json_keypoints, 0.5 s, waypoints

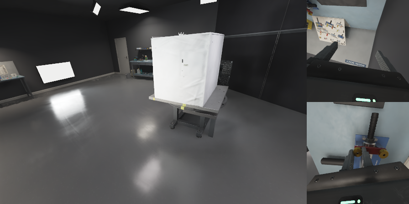R 431 20 80, 0 0 -100, 99 11 0, 23. L 395 530 271, 77 -44 -46, 50 87 0, 110. Base. Camera -587 7 746, -83 -37 -41, -38 92 -6
{"right": {"points": [431.2, 20.1, 199.7, 409.7, 17.4, 79.7, 452.6, 22.4, 79.7]}, "left": {"points": [302.4, 583.7, 326.1, 427.3, 586.5, 271.2, 362.6, 474.0, 271.6]}, "base": [0.0, 0.0, 0.000]}

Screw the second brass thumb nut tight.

{"right": {"points": [430.4, 20.4, 199.4, 425.3, 29.2, 79.5, 435.5, 11.7, 79.4]}, "left": {"points": [302.2, 583.4, 326.0, 427.1, 586.3, 271.2, 362.4, 473.8, 271.5]}}
